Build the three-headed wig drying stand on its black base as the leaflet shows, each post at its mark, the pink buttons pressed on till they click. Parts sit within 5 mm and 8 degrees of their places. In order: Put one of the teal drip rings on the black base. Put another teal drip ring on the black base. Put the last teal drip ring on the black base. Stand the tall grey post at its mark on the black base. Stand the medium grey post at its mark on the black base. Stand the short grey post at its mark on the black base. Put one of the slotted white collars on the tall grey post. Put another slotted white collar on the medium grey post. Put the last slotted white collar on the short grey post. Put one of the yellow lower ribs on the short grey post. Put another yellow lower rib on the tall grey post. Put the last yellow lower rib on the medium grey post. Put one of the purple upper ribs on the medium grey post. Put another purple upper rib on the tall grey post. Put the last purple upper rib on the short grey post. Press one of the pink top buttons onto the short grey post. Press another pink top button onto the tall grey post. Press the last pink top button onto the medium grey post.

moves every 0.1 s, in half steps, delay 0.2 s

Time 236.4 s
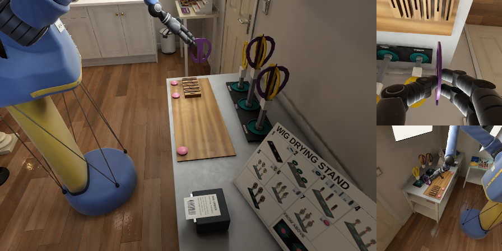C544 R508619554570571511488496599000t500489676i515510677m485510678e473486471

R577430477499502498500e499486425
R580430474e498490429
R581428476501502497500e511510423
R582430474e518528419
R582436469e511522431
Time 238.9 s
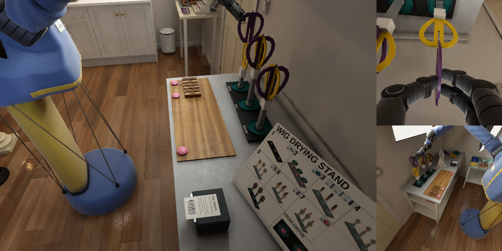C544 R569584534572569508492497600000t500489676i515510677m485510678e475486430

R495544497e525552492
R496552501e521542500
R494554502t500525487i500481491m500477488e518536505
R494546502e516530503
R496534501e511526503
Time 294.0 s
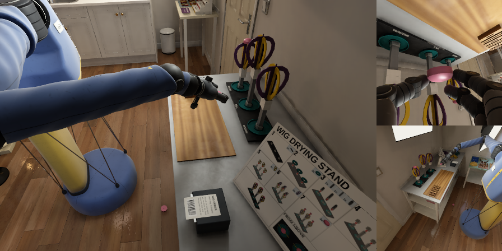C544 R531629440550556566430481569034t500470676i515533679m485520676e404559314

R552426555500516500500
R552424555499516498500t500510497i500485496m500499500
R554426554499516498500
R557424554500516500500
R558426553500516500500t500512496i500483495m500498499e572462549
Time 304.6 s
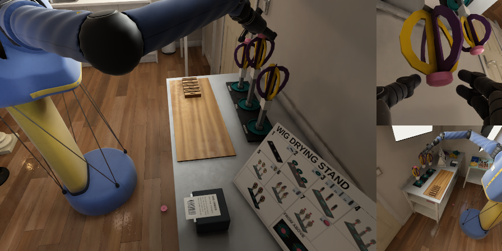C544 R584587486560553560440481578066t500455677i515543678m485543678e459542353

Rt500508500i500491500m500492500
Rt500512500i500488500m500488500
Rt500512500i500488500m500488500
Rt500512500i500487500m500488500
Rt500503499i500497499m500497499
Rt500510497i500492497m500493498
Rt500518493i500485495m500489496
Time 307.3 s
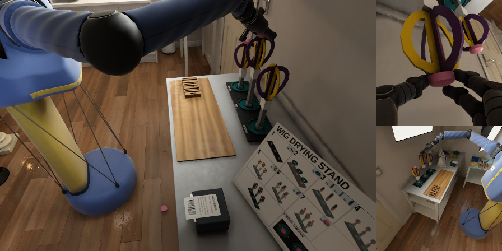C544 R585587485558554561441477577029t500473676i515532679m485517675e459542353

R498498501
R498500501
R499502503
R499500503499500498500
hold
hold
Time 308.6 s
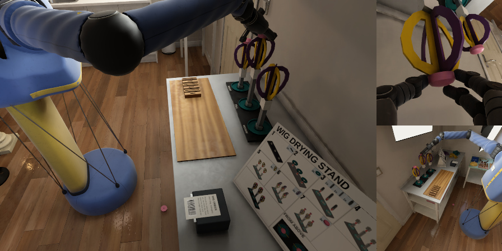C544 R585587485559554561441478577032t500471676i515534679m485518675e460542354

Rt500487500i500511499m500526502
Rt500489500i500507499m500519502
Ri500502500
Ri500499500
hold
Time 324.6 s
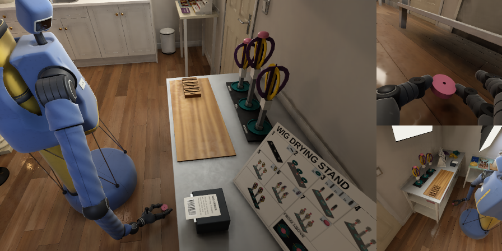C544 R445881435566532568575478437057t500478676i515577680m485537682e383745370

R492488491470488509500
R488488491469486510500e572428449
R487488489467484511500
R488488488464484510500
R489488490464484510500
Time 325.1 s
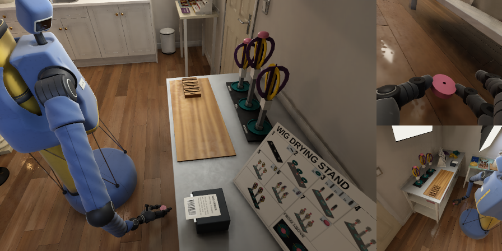C544 R442879432558552563581469451057t500478676i515577680m485537682e397729356

R489490490467484511500
R489492490467484511500
R490492492466484509500
R490494492464484510500e545458493
R490494492465486512500
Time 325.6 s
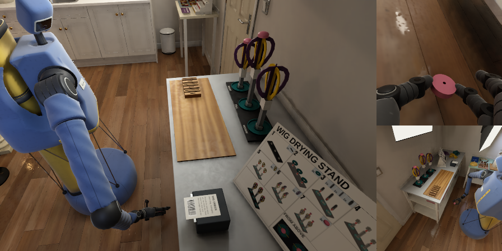C544 R439878429545574550589465473057t500478676i515577680m485537682e410713347

R489496493465486512500
R489498493464486510500
R489498493464486510500
R489498493465486512500
R489498493464486510500e535496523
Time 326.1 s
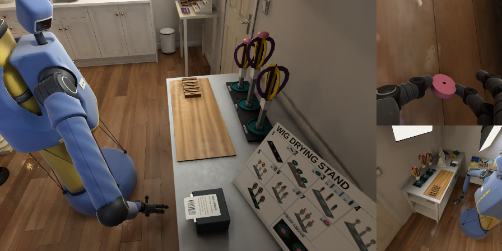C544 R435878426532590529595468496057t500478676i515577680m485537682e419705346

R491500494464486510500
R491500494464486510500
R491498494464486510500
R490500495464486510500
R491500494464488510500
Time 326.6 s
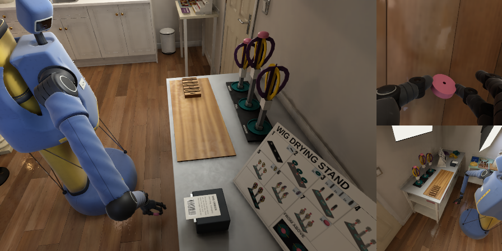C544 R431878423522598502596478517057t500478676i515577680m485537682e427704351

R489502493466488509500
R491504494467490508500e519538554
R493508497474492507500
R496512498480494505500
R496516498486496504500
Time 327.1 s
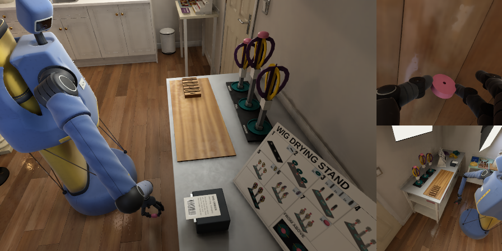C544 R428879420515596477594493533057t500478676i515577680m485537682e432711362

R501518502
R501514502
R500508500
R498506501
R498506501
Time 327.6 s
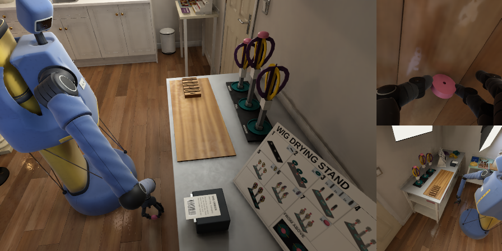C544 R428883420514594470593498535057t500478676i515577680m485537682e433717369

hold
hold
R500498500
hold
Rt500486500i500499498m500509500
Ri500488502m500515500
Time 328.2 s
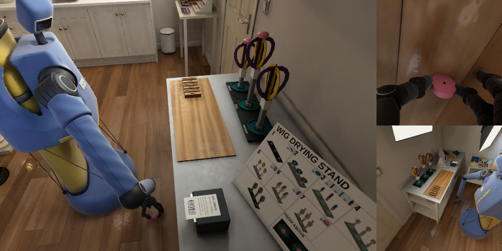C544 R427885420514594470593498535057t500478676i515577680m485537682e432718369

Rt500486499i500487501m500516500
Rt500485500i500486502m500510499
Rt500492501i500491500m500501498
Rt500496501i500493499
Ri500494499m500497498
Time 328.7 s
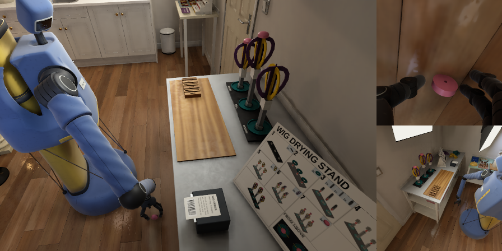C544 R427885420514594470594498535074t500461675i515564681m485552682e432718369

Ri500494498m500498498
Rt500501500i500494498
Ri500494498
Ri500495499
hold
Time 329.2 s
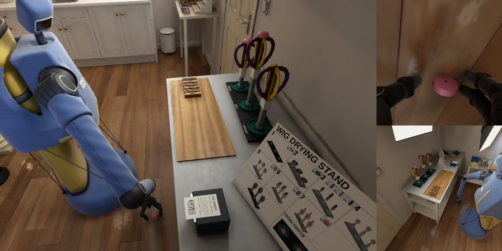C544 R427885420514594470594498535071t500457676i515553679m485548678e432718369

hold
R502496499505506501500t500492501
R503494498514512503500
R506492494519516505500t500493500
R508492490522518505500e497464460
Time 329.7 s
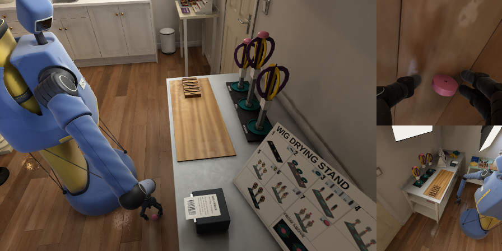C544 R428885420512595472595497532072t500454677i515549678m485548678e432717369

R511492487525520506500
R511494487527520507500
R509496488529520508500
R508498490527522507500
R505498492527522507500
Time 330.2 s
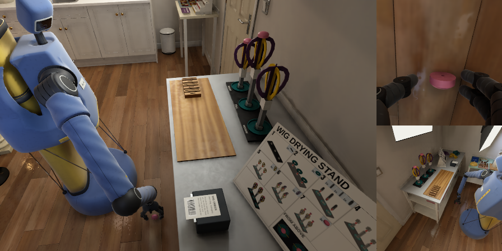C544 R429884418504599489599497517076t500450677i515548678m485548678e430709358

R501500495527520507500
R501500495526518505500
R501500497524516504500
R499502498516514504500
R502500499513510502500e497498495
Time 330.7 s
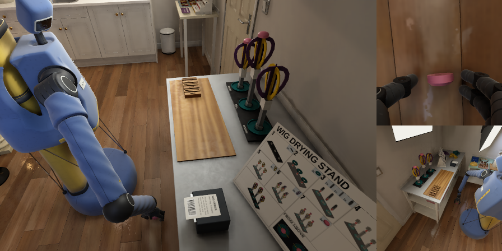C544 R430884417498599512600502498076t500450677i515548678m485548678e425704350

R499498498507506500500
hold
R498498501
hold
hold
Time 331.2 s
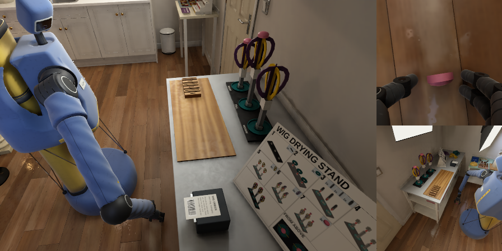C544 R430885416498598521599504490076t500450677i515548678m485548678e423703347

hold
hold
R497500499
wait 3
R503496501501498502500t500509500i500492500m500492500
R503494501t500512500i500488500m500488500
R503494501t500512500i500488500m500488500
Rt500512500i500487500m500488500
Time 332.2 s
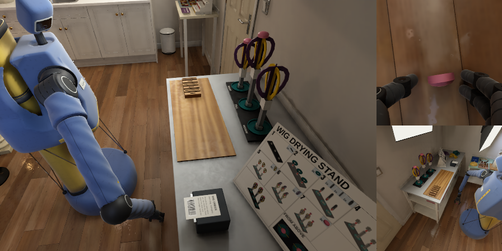C544 R430885417497598522599505491074t500451677i515547678m485547678e423703348

Rt500512500i500487500m500488500
R500498500t500508500i500493500m500493500
Rt500506499i500495499m500495499
Rt500514495i500488496m500491497
Rt500522491i500481493m500484494
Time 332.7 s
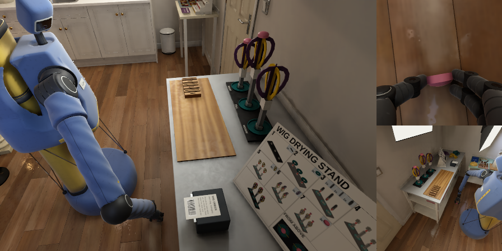C544 R430885417497597522599505491039t500469677i515530679m485529678e423703348

Rt500522492i500480493
Rt500521493i500475492m500489497
Ri500471491
Rm500497500
R500494500
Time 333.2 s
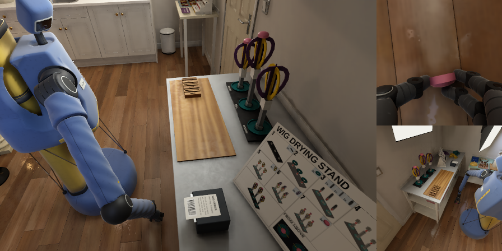C544 R430885417497597522599505491026t500475675i515534679m485514673e423703348

R500486500e498492501
R500476500e499482503
R500468500e500472504
R500462500e499466503
R500454500e498460501
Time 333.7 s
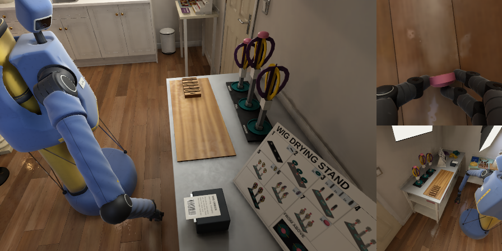C544 R430882417497598522599505491026t500475675i515533679m485513674e423700347

R500446500e499454498
R500442500e500452496
R500450500e499458498
R499456503e499462503
R499456503e500462504
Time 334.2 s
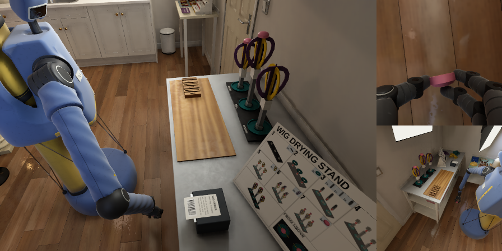C544 R431870416497598522599505491026t500475675i515533679m485513674e423688347

R500454500e501460502
R500458500e501462502
R500460500e499464503
R498456501e499462503
R498452501e500458500
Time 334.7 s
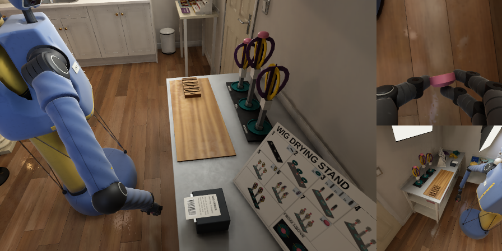C544 R431859417497598522599505491026t500475675i515533679m485513674e423677347

R500454500e500460500
R500458500e499462503
R500456500e499460503
R498456501e499460503
R500454500e501460502
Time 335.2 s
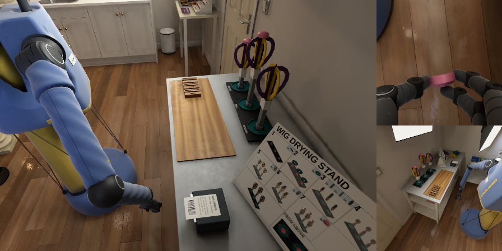C544 R431847417497598522599505491026t500475675i515533679m485513674e423666347

R500456500t500518494i500470490e499462503
R500456500e499460503
R498452501e500458500
R498456501e500462500
R498462501e499466503
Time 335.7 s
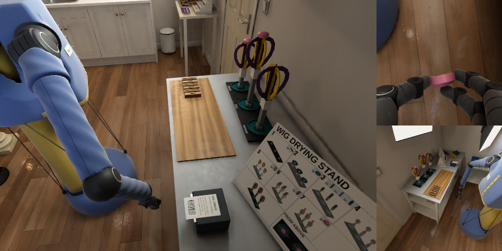C544 R431836417497598522599505491026t500475675i515533679m485513674e423655347

R500460500e499464503
R500454500e500460500
R500458500t500517494i500471491m500499500e501462502
R498460501e499464503
R498458501e499462503
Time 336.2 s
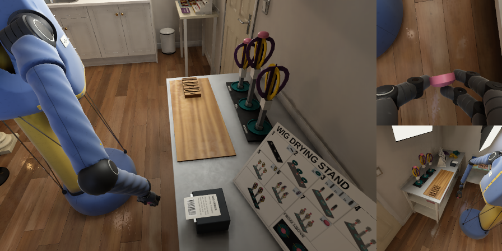C544 R431825417497598522599505491026t500475675i515533679m485513674e423644347

R498456501e499460503
R500462500t500516495i500472491m500501500e500464504
R500470500t500515495e500472507
R498478501i500473491e499482505
R498486501e499490503
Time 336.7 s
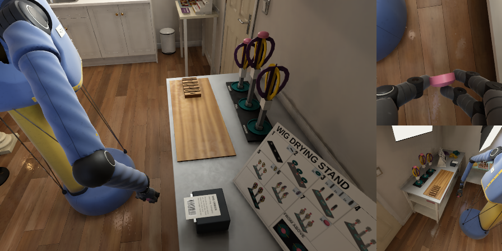C544 R431815417497598522599505491026t500474676i515533679m485513674e423633347

hold
hold
R499496498
hold
hold
R499474498501496497500
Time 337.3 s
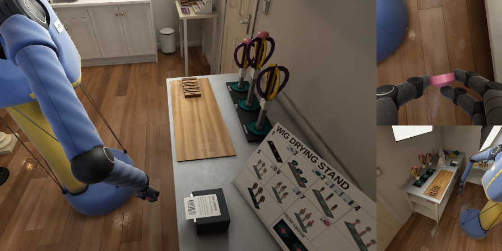C544 R431812417497597522599505491026t500474676i515533679m485513674e423631348

R499450498503490493500
R499428498504486491500
R498414497505484490500
R498398497508482490500e496422451
R497390495508482490500e495412449
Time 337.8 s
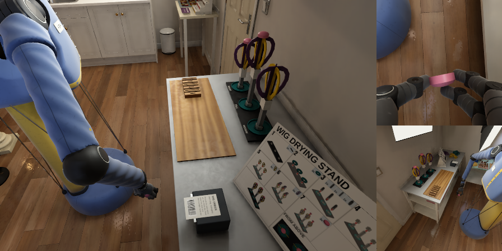C544 R430804416499597523600501498026t500474676i515533679m485513674e422624342

R496386493508480490500
R498386492509480492500
R502384492512480493500
R505384492512480493500
R506384494512478493500
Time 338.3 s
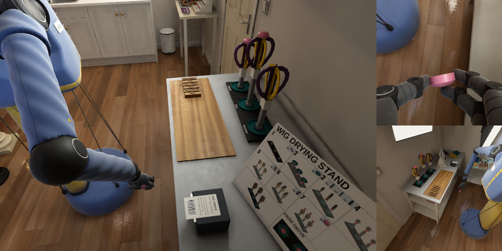C544 R430772414503595530598491516026t500474676i515533679m485513674e419601329

R506386499512478493500
R508384498514478492500
R508386498514478492500
R506386499514478492500i500472491m500499500
R507384500513476490500
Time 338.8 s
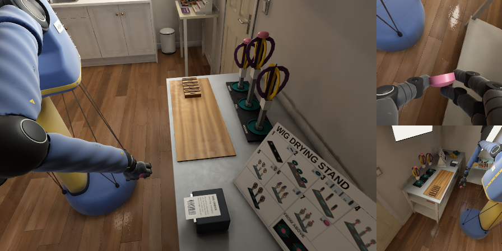C544 R432742413504591540592481534026t500474676i515533679m485513674e411576318

R510386501513476490500
R516388504513476490500
R522390505513476490500e454432486
R526390505513476487500i500473491m500501500e449434486
R532388506512478485500e453438491
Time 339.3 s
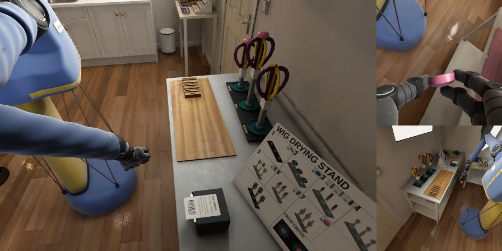C544 R435712414503586550581469550026t500474676i515533679m485513674e400552312

R534390510511478484500e454444493
R537394510510478482500
R541398510509480480500
R547398511510482478500
R554402512510484478500
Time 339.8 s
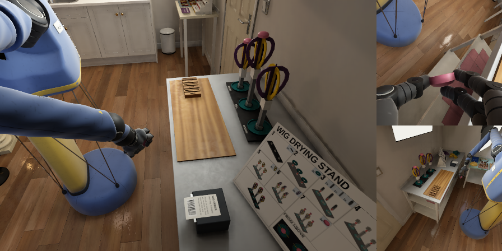C544 R444684415504581558563453561026t500474676i515533679m485513673e387536310

R561404512507486477500i500472490m500499500
R567406513506488475500
R568408512507488473500e473490498
R567412510507490473500e475494497
R568412508507490473500e476496496
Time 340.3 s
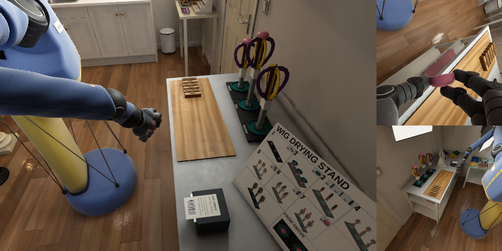C544 R460658418513576564542438566026t500474676i515532678m485513674e378527310

R568412508504492472500
R571412508504494472500i500473491m500501501
R570416511504494472500
R570418511503494470500
R570420511503494470500
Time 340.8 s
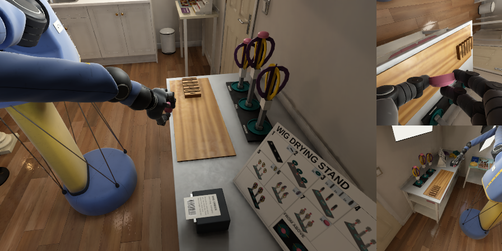C544 R478638420525569568522428566026t500474676i515532678m485513674e373526309

R573420509501496471500
R576420510501496471500t500514495i500474491m500501500
R579420510501496471500
R580420512501496471500
R581420514498496471500
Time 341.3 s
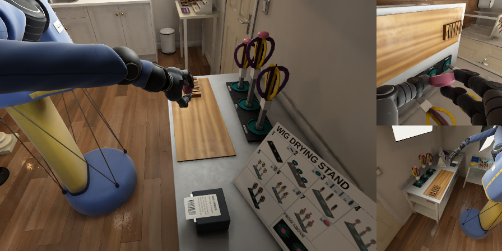C544 R500614423539560570496425566027t500474676i515532678m485513674e375529309

R581424514498496471500t500516495i500473491
R584428514497496469500m500499500e543538504
R587430515496496470500
R589434516494498471500
R591440515493498469500
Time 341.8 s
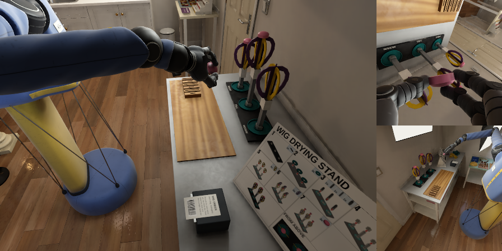C544 R524595426550549571474430566027t500473676i515532678m485513674e384536309

R592450516491496470500m500501500
R594458520489496471500
R600466521488496470500
R604474521487496471500
R606486524484494470500
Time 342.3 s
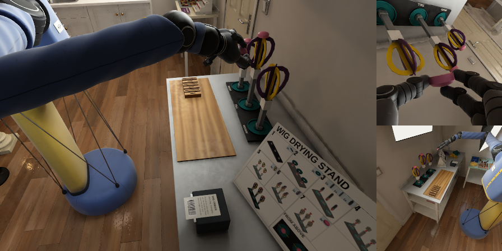C544 R550581430558541570454445570027t500473676i515532678m485513674e402549313

R604498525481492469500
R593514523481494472500
R579528517484494477500e562540540
R556540515491496485500
R536546509495500491500
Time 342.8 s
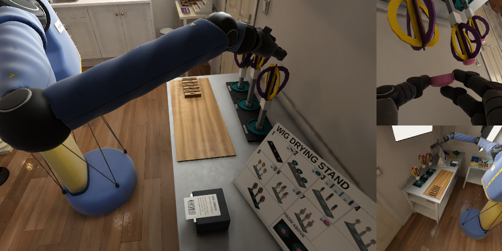C544 R578581435562536569437470572027t500473676i515532678m485513674e425565324

R517546504
R507538503
R501530502
R498520501
hold
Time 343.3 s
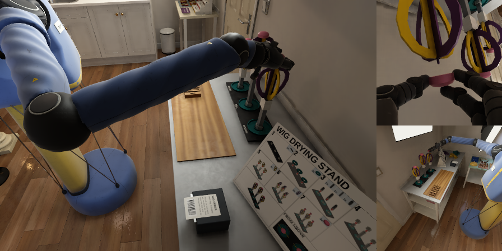C544 R586593437563535569435476572027t500473676i515532678m485513674e432571329

hold
hold
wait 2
R495496503
hold
hold
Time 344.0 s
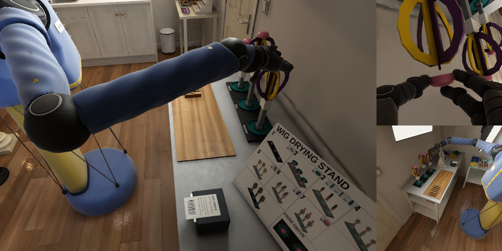C544 R586595437564535569435476572027t500473676i515532678m485513674e432571329

hold
R499498503502500499500
R503500505504500500500
R502500503
hold
hold
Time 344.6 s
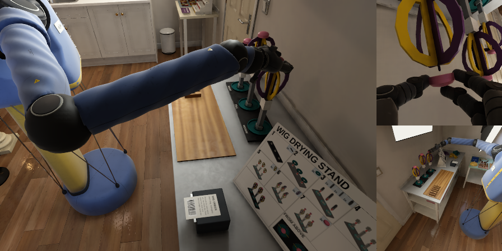C544 R586596437564534569435475572027t500473676i515532678m485513674e432572329

hold
R497496502
hold
R498500504
R499502505
R498504504
R497504502
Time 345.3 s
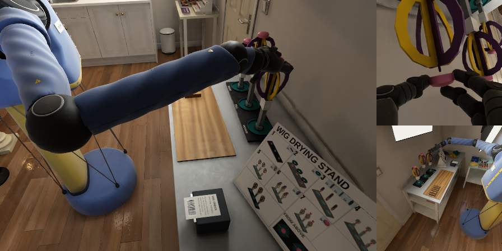C544 R587596437564534569435475572027t500473676i515532678m485513674e432572329

R497504502
R497504502
hold
hold
hold
